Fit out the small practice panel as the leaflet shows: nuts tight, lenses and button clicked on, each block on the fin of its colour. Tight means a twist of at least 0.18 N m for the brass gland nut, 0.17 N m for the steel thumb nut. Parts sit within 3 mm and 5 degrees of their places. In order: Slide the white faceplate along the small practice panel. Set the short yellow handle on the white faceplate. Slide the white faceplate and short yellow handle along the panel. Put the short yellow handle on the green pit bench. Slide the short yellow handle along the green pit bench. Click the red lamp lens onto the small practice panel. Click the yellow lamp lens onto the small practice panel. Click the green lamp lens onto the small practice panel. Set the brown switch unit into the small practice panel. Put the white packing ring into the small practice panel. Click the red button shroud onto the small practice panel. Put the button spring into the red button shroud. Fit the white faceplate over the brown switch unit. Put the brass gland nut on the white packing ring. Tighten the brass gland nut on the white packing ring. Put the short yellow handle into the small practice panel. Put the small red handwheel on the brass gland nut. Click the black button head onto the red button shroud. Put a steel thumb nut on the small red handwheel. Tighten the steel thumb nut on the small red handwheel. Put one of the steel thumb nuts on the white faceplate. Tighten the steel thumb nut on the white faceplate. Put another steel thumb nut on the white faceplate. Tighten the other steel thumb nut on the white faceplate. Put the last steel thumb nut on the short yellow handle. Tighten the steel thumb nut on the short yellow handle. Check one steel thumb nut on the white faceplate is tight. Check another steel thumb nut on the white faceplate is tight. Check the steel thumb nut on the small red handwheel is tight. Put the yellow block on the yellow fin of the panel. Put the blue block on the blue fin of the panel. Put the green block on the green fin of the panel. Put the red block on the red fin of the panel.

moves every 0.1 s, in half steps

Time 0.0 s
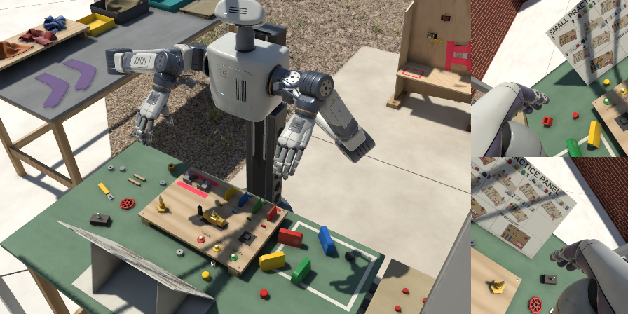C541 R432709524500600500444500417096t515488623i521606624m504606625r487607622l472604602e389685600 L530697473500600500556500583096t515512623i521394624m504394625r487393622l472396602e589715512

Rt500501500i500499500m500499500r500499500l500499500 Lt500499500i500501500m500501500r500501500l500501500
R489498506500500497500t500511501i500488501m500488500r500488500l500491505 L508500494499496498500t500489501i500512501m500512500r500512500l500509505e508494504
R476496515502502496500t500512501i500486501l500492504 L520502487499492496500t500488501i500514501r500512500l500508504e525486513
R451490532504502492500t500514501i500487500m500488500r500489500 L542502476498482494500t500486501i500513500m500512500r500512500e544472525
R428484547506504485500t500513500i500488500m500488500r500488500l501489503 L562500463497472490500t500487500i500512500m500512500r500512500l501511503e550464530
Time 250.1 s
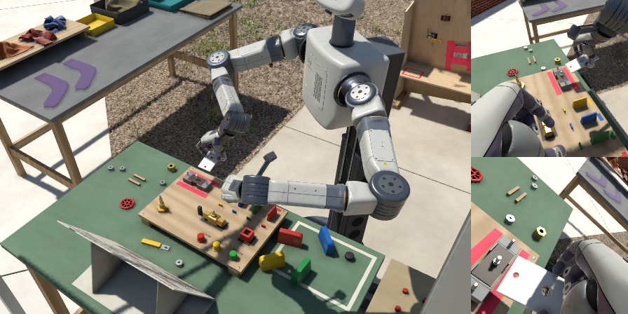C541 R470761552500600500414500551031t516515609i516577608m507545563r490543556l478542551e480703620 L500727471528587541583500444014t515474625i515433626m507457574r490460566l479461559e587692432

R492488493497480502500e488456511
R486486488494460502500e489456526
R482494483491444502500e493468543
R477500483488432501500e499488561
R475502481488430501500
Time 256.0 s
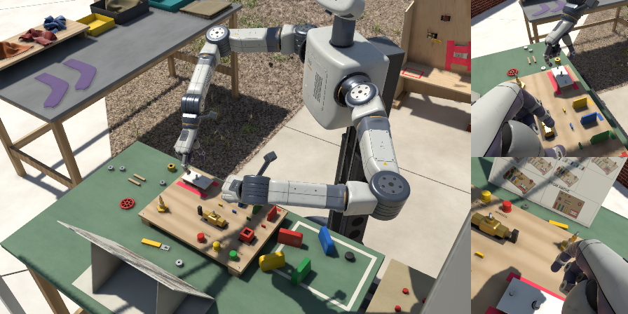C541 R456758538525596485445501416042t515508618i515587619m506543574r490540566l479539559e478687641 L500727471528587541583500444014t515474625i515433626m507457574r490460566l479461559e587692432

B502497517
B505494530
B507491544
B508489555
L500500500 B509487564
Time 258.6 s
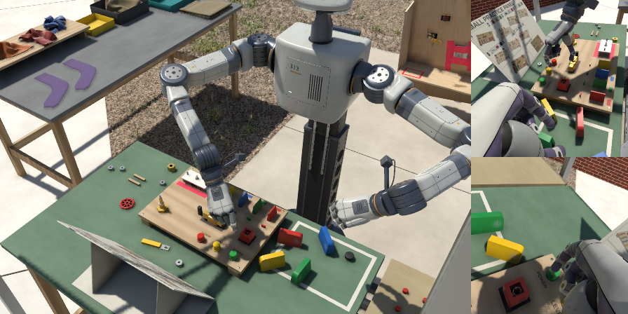C541 R491759473528596505511502401042t515508618i515587619m506543574r490540566l479539559e442687566 L568727450495587549599500511014t515474625i515433626m507457574r490460566l479461559e660692476

Rt500496502i501504503m500501508
Rt501490505i504511505m499508528
Rt500485505i506513505m499535546
Rt500486503i506510503m500557540
Rt502492500i505504501m501547521
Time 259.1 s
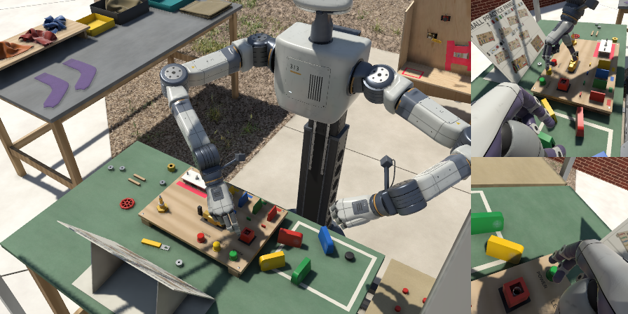C541 R491759473528596505511502401089t515490624i522602625m505586625r490540566l479539559e442687566 L568727450495587549599500511014t515474625i515433626m507457574r490460566l479461559e660692476

Rt500496499i503504499m502528503
Rm501513499
hold
Rt499499500
hold
R495500506500498500500t500517501i500485501m500488500
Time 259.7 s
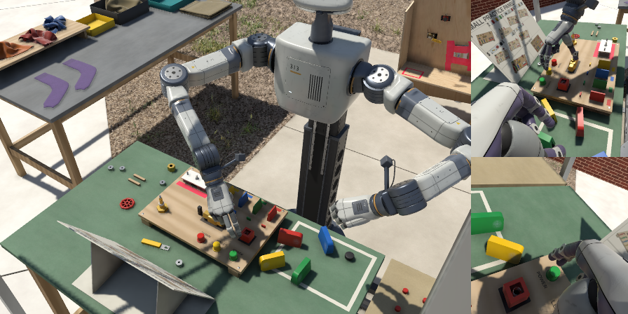C541 R491759473528596505512502401096t515487623i524605624m506606625r490540566l479539559e442687566 L568727450495587549599500511014t515474625i515433626m507457574r490460566l479461559e660692476

R487500520500492503500t500516501i500484501m500487500
R473500543500484503500t500513500i500487500m500488500
R455500569499476506500t500511500i500488500m500488500
R441504590498470507500t500513500i500487500m500488500
R437506598498466507500t500507500i500494500m500488500e469510591
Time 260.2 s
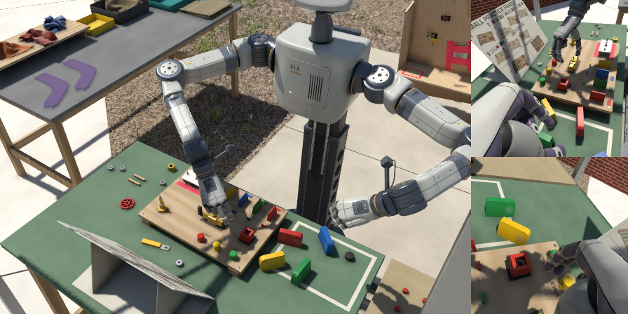C541 R483759485523597508526501403058t515510624i524582625m506586625r490540566l479539559e437689578 L568727450495587549599500511014t515474625i515433626m507457574r490460566l479461559e660692476

R435506600498464507500t500504500i500495500m500495500e475508592
R435506600496464508500t500503500m500495500e480506593
R435506600496466508500e486508594
R437504598498466507500e491506587
R434504598496464505500e494500582
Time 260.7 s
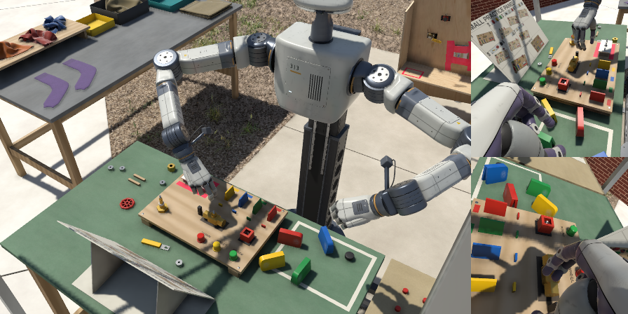C541 R466760510514598510553501415046t515516624i524577625m506578625r490540566l479539559e432690602 L568727450495587549599500511014t515474625i515433626m507457574r490460566l479461559e660692476

R435506597495464506500t500504500i500497500m500498500r500500499e499498581
R434510598495466506500t500501500i500501500m500499500r501500500e502498576
R432510599495464506500i500501500e506496574
R432510599495464504500e508494567
R435512602495464504500t500499500r499500500
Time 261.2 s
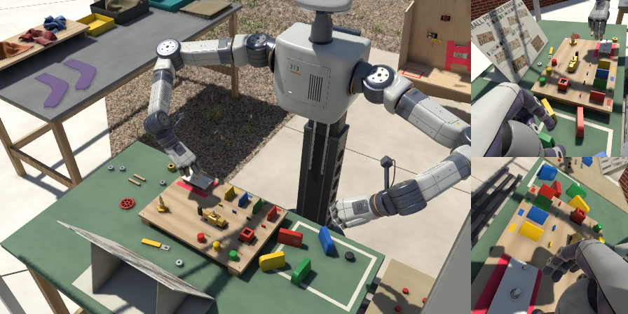C541 R450762535507599508576500435044t515517624i524577625m506576625r491540566l479539559e433690621 L568727450495587549599500511014t515474625i515433626m507457574r490460566l479461559e660692476

R435516602494466505500r499500500
R435520600494466505500
R433524596494466505500
R433530596494466505500
R438540590494468502500
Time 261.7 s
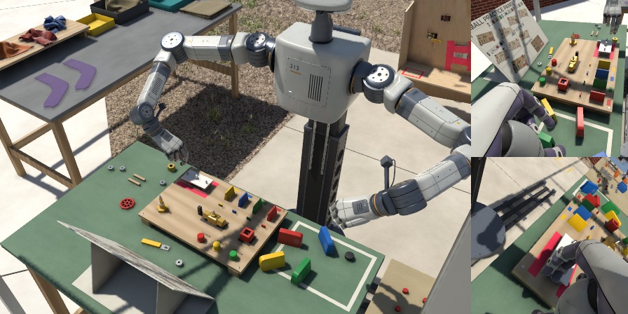C541 R433767559501600503591500460045t515517624i524577625m506576625r490540566l479539559e436689634 L568727450495587549599500511014t515474625i515433626m507457574r490460566l479461559e660692476

R451556577496474501500
R469560551497482502500
R484554525498490501500
R494534505e495506484
R499518498
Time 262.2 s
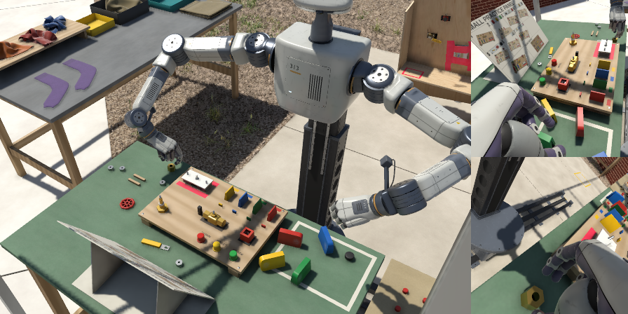C541 R426780571501600500596499473045t515517624i524577625m506576625r490540566l479539559e437692634 L568727450495587549599500511014t515474625i515433626m507457574r490460566l479461559e660692476

hold
hold
hold
R501510502501496502500t500502500i500499500m500499500
R501522502501492502500t500507500i500497500m500497500r500500499l500500499
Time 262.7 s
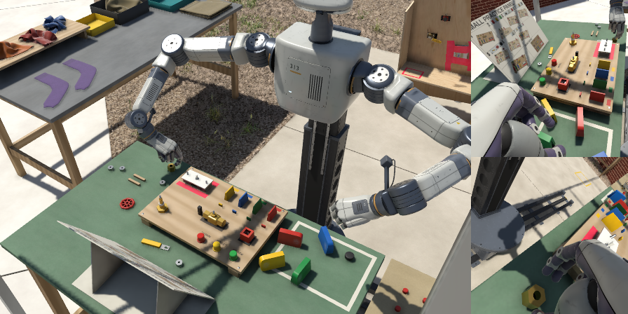C541 R426781571500600500596500473044t515517624i524577625m506576625r490540566l479539559e436691633 L568727450495587549599500511014t515474625i515433626m507457574r490460566l479461559e660692476

R500532500t500502500i500499500m500499500r501500500l500499500
R500532500t500507499i500496499m500496499r500500499l500500499
R500528500t500502500i500499500m500499500r500500501l500500501
R501518502t500507499i500497500m500497500r500500499l500501499
R500508500t500497501i500500501m500500501r500500501l500500501
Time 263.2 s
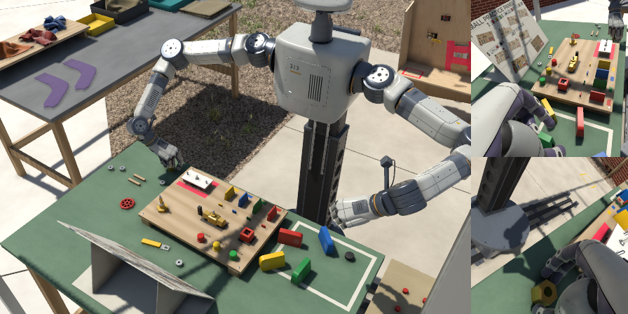C541 R426787571500600500597500476034t515524624i524573625m506573625r490540566l479539559e436694630 L568727450495587549599500511014t515474625i515433626m507457574r490460566l479461559e660692476

hold
hold
Rt500498500
hold
Rt500506500i500493500m500494500
hold
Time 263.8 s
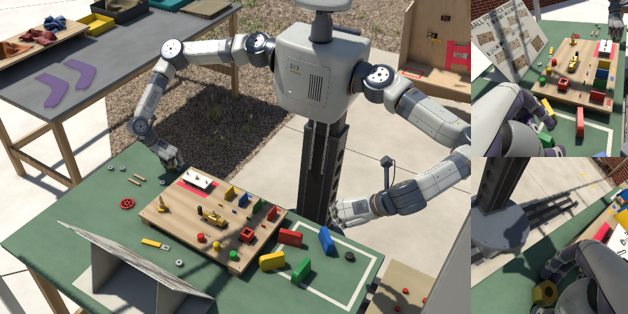C541 R426788571500600500597500476031t515524625i524570626m506570626r490540566l478539560e436695630 L568727450495587549599500511014t515474625i515433626m507457574r490460566l479461559e660692476

Rt500506500i500493500m500494500
Rt500506500i500493500m500494500
Rt500501499i500498499m500499499
Rt500508498i499496498m500497498r500500499l501500499
Rt501515496i499494498m500495498r500500497l501500497
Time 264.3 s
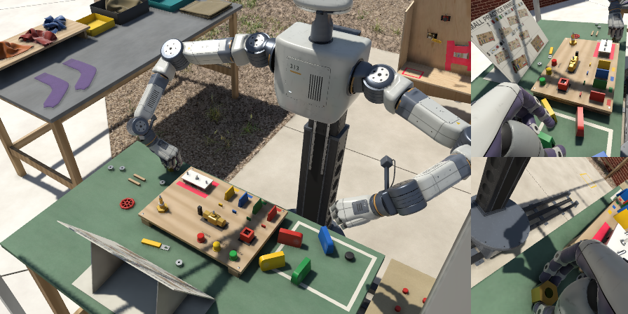C541 R426788571500600500597500476024t515527624i524565625m506566625r490540566l479539559e436694630 L568727450495587549599500511014t515474625i515433626m507457574r490460566l479461559e660692476

Rt502519494i499491497m500492497
R500498500t502518495i499491498r500500497l501500497
R500492500i498490497m500491497r500500497l501500497
R500480500r500500497
R500470500r500500497l500500498
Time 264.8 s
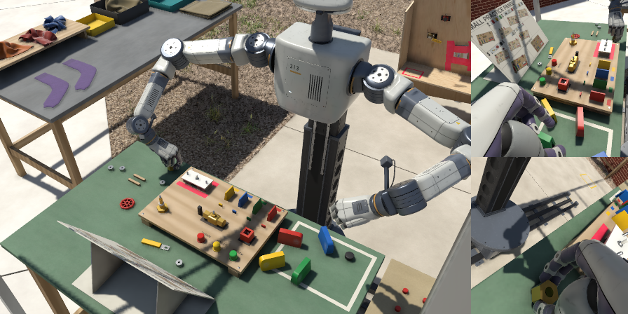C541 R426785571500600500597500476022t515528624i523565625m507565625r490540561l480539555e436694630 L568727450495587549599500511014t515474625i515433626m507457574r490460566l479461559e660692476

R500460500m499492497r500500497l500500498
R502452499
R502458499r500501498l500501498
R500476500
hold
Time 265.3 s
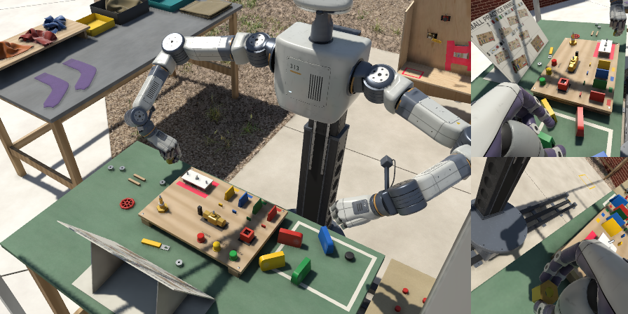C541 R426777571500600500597500476022t515528624i523565625m506565625r491540558l479540552e437691634 L568727450495587549599500511014t515474625i515433626m507457574r490460566l479461559e660692476

Rt501517495r499501499l500501499
hold
R502498499
R502482499r500501499l500501499
R504462495
R515440474500504500500
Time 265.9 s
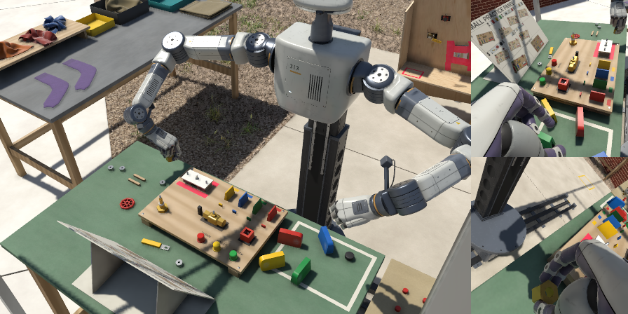C541 R426772570500600500597500476022t515528624i523565625m506565625r490542556l478542551e437690635 L568727450495587549599500511014t515474625i515433626m507457574r490460566l479461559e660692476

R530428447500508500500r500502499
R544434419500512500500
R551452406500514500500e488494464
R557470396500516500500e485498451
R559478395500516500500e486502445
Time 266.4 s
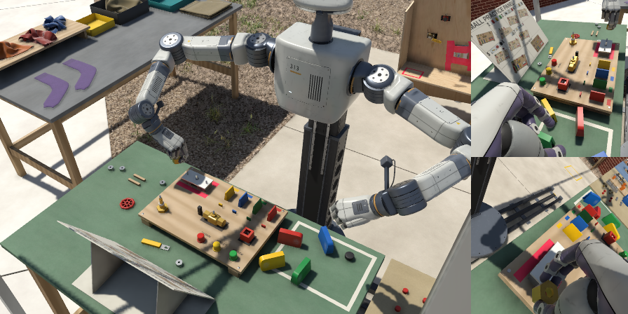C541 R438760549499600500594501465022t515528624i523565625m506565625r490543555l478542550e435688630 L568728450495587549599500511014t515474625i515433626m507457574r490460566l479461559e660692476

R560484397500516500500e487510437
R558486398499516498500e488504431
R557488396497516500500e490506424
R557488394498516501500e494506422
R557492394500516500500e498510418
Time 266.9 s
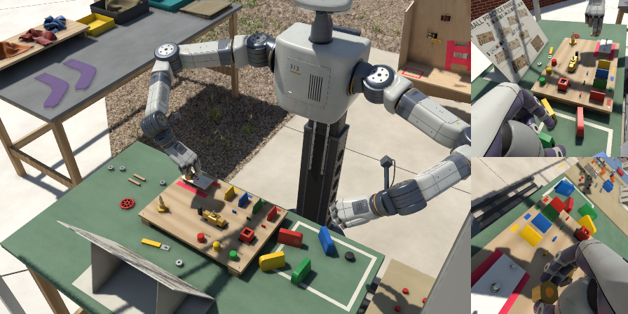C541 R452757523500600501588501453022t515528624i523565625m506565625r490543555l478542550e432689612 L568727450495587549599500511014t515474625i515433626m507457574r490460566l479461559e659692476

R557494394500516500500e502506413
R556496395500516500500e507504410
R556494392498516501500e511500406
R557498394498516501500
R557504394498516501500
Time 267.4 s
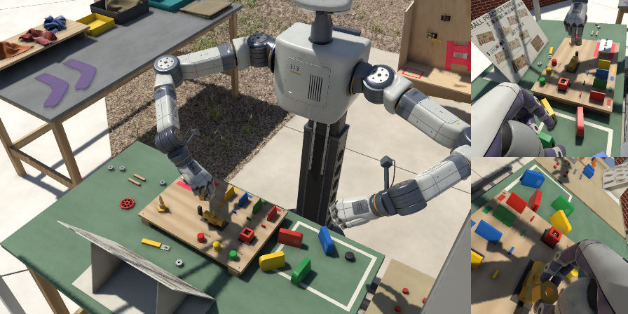C541 R466756497500600501581501441022t515528624i523565625m506565625r490543555l478542550e434690589 L568727450495587549599500511014t515474625i515433626m507457574r490460566l479461559e659692476

R560510394499516498500
R560512394499516498500e537506404
R558514398498516501500
R558514398498516501500
R559522400498516501500t500517495i499491498
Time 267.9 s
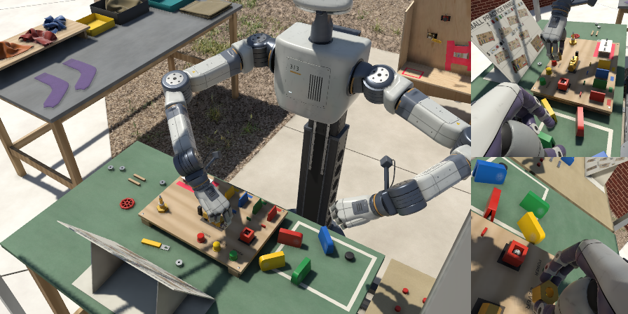C541 R481759471500600501572501431022t515528624i523565625m506565625r490543555l478542550e444693565 L568727450495587549599500511014t515474625i515433626m507457574r490460566l479461559e659692476

R557530399498516501500e566516412
R548546411498514501500e570524420
R535554431498510501500e564530439
R519554463498506501500
R508540487
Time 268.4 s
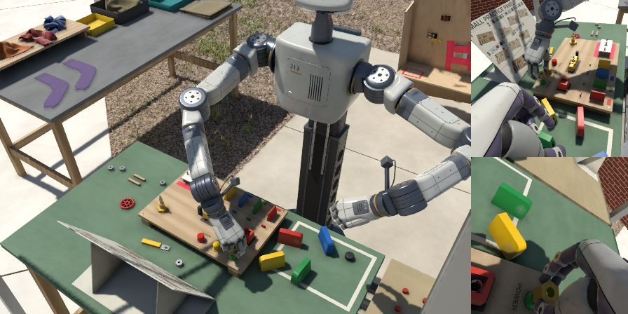C541 R491770454500600501566501425021t515529624i524563625m506566625r490543555l478542550e460699547 L568728450495587549599500511014t515474625i515433626m507457574r490460566l479461559e660692476

R500524500
R498508501t500511497i500496499m500494498
Rt500513497i499495499m500493498
Rt500515496i499494498m500492497
Rt500516495m500491497
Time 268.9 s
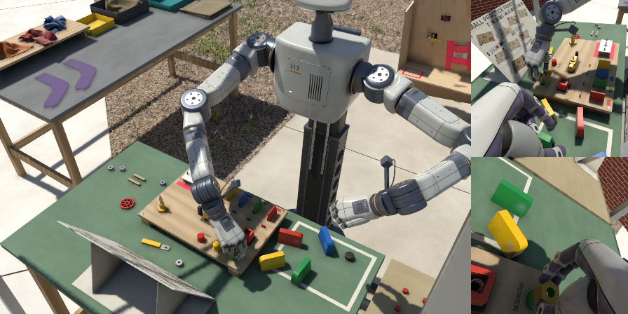C541 R491771454500600500565500424021t515528624i524563625m506565625r490543555l478542550e460701547 L568727450495587549599500511014t515474625i515433626m507457574r490460566l479461559e660692476

R495498504t500515495m500492497
R488482507t500515496i499495499
R469466521502498499500t500514496m500493497
R441456545500496500500t500513497i499495499
R420458566500494500500e435474567
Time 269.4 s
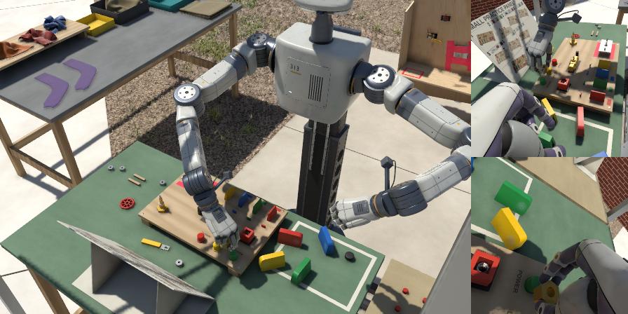C541 R483765459499600500567501426021t514529624i524563625m506566625r490543555l478542550e455698551 L568728450495587549599500511014t515474625i515433626m507457574r490460566l479461559e660692476

R410466576499494498500t501512497e436480574
R409472579500492497500e442482579
R412480582502492499500
R415480577502492499500
R411482575502494499500m500493498
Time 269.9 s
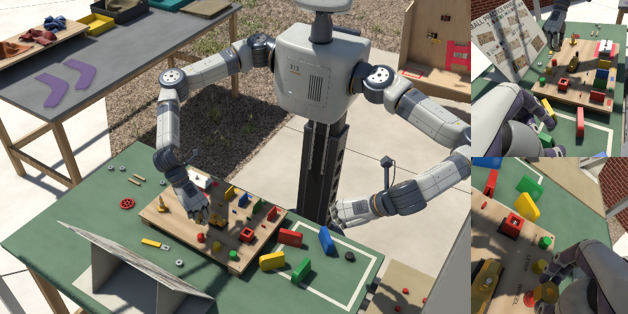C541 R461759479501600500571500430021t515529624i524563625m506566625r490543555l478542550e441694571 L568727450495587549599500511014t515474625i515433626m507457574r490460566l479461559e660692476

R407484573502494499500e472494566
R406486574500494500500e475492567
R408488575500492500500e480494563
R409490579502492499500e484498558
R410494576502492499500e488496554
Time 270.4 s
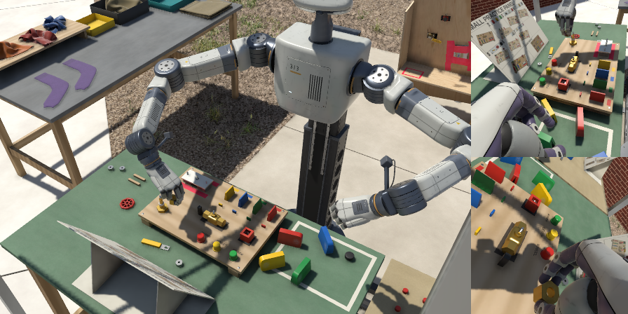C541 R438756498501600500575499434021t515529624i524563625m506566625r490543555l478542550e435693587 L568727450495587549599500511014t515474625i515433626m507457574r490460566l479461559e660692476

R418500570499494498500e490498543
R437510553500496500500
R460518533
R482518513502498499500
R494512505
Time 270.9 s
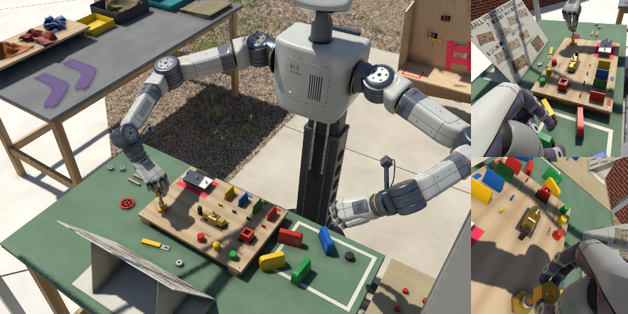C541 R427759508502600500577498436021t515529624i524563625m506566625r490543555l478542550e434694594 L568727450495587549599500511014t515474625i515433626m507457574r490460566l479461559e660692476

hold
R500500500501500502500
hold
hold
R500506497497500500500
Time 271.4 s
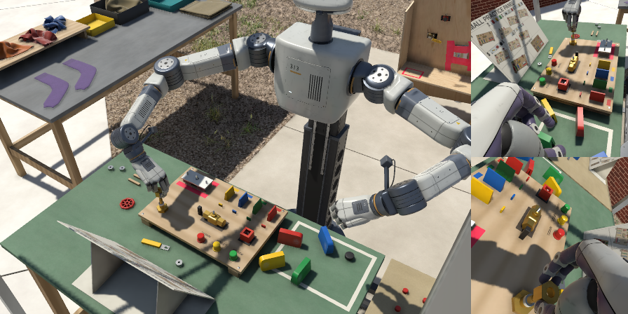C541 R426759508501600500577499436021t515529624i524563625m506566625r490543555l478542550e434694594 L568727450495587549599500511014t515474625i515433626m507457574r490460566l479461559e660692476

R500512497496500498500
R500518500
R500520500
R500524500
R500524500
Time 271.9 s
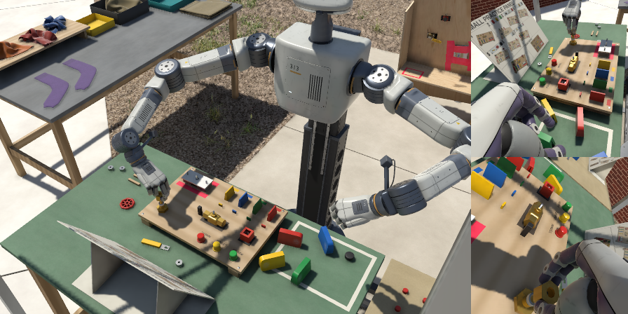C541 R426764507502600499577497436021t515529624i524563625m506566625r490543555l478542550e434697593 L568727450495587549599500511014t515474625i515433626m507457574r490460566l479461559e660692476

R497524500
R497522500
R499520498
R500516500
R500516500
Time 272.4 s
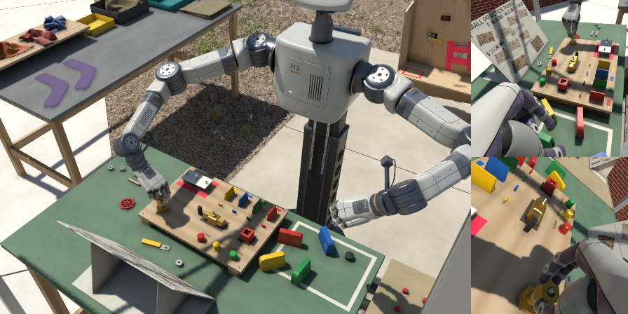C541 R426768507502600499577497436021t515529624i524563625m506566625r490543555l478542550e435699592 L568727450495587549599500511014t515474625i515433626m507457574r490460566l479461559e660692476

R498518501
R499510498t500507498i499497499m501494498
hold
Rt500509498
Rt499508498
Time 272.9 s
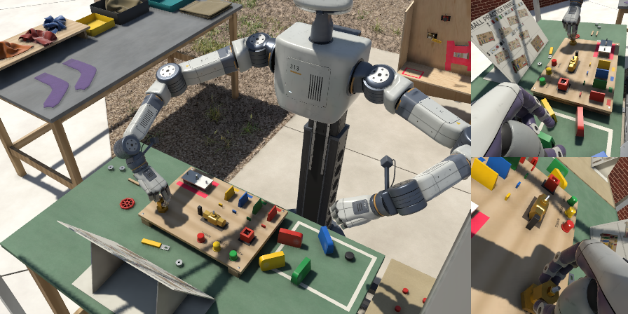C541 R426770507502600499577497436021t516529624i524563625m507566625r490543555l478542550e435700592 L568727450495587549599500511014t515474625i515433626m507457574r490460566l479461559e660692476

hold
R497500500
R496502498498500501500
hold
R499502498t499510498i499495499
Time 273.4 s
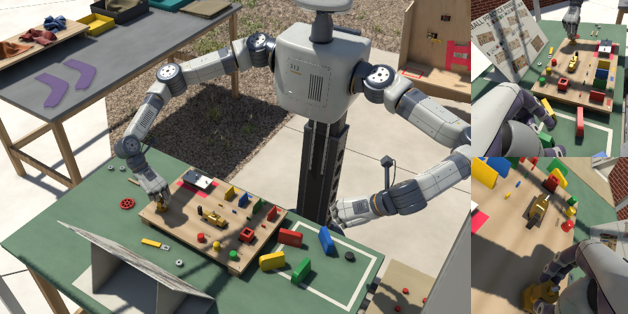C541 R426770507502600498577497437021t516529624i524564626m507566625r490543555l478542550e435700592 L568727450495587549599500511014t515474625i515433626m507457574r490460566l479461559e660692476

Rt499511497i499495498m499493497
R500502497i499494498
R502502499
R500500500
R498500501t499512497i499495499
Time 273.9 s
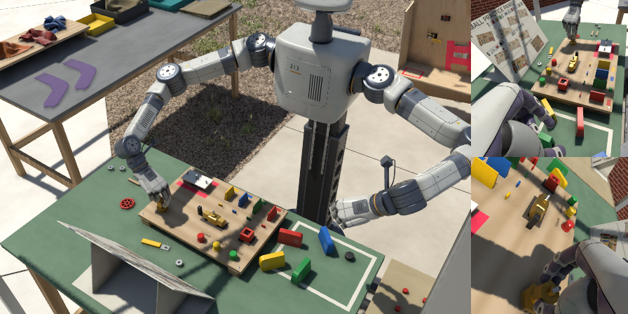C541 R426770507502600498577497436021t516529624i524563625m506565625r490543555l478542550e435700592 L568727450495587549599500511014t515474625i515433626m507457574r490460566l479461559e660692476

R497500502t499508498i499497499m500495499
hold
R496500501t499509498m500494498
Rt499510497i499495498m500493497
R496500498t499511497i499494498m500492497
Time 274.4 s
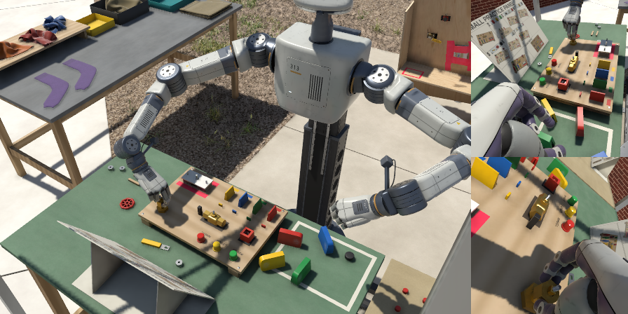C541 R426770507502600498577497437021t516530624i524564625m506566625r490543555l478542550e435700592 L568727450495587549599500511014t515474625i515433626m507457574r490460566l479461559e660692476

R498502497
R499500496
hold
R499500498
hold
hold
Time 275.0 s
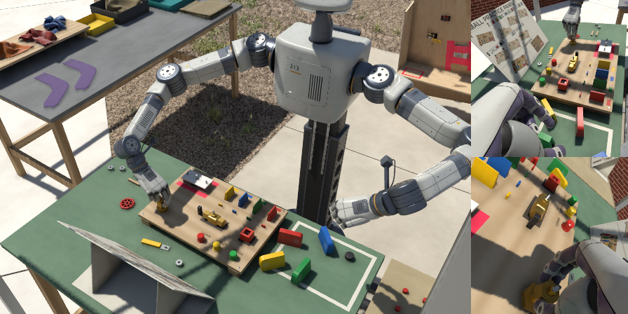C541 R426770507502600498577497437021t516530624i524564625m506566625r490543555l478542550e435701592 L568727450495587549599500511014t515474625i515433626m507457574r490460566l479461559e660692476

R499502498
R499504498
R499506498e499496496
R499508498
R499508498
